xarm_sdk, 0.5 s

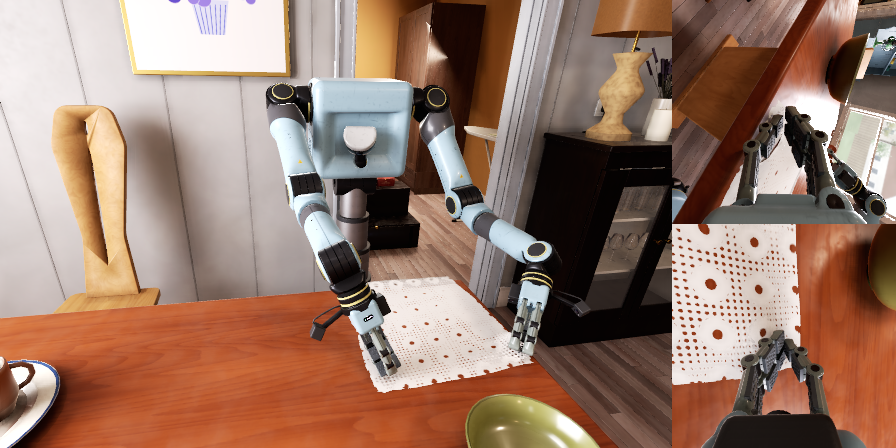R 704 -80 18, 33 39 -86, 93 2 37, 0. L 693 204 15, 62 -56 -55, 41 -37 83, 2. Camera 1190 -276 527, -91 16 -38, 17 99 2
right.set_servo_cartesian([704.1, -79.6, 18.2, 156.9, -20.9, 100.0])
right.set_gripper_position(0)
left.set_servo_cartesian([692.8, 204.2, 15.5, 123.4, -0.1, 47.9])
left.set_gripper_position(20)

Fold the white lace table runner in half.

right.set_servo_cartesian([704.3, -81.7, 14.6, 157.1, -20.7, 99.9])
right.set_gripper_position(1)
left.set_servo_cartesian([695.9, 202.1, 20.5, 124.5, 0.0, 47.9])
left.set_gripper_position(169)
